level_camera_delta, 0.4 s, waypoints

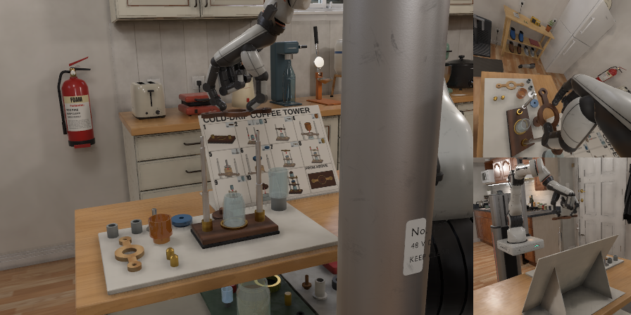R -5 140 1005, 0 100 0, -91 0 41, 31, tips 22 30 163, 23 103 165, 9 64 90, -15 61 79, -31 60 72. Camera 466, -1 25 97, 100 4 0

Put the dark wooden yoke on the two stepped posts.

R483534499499490501485t500516496i502484495m500500500r500500499l501499500
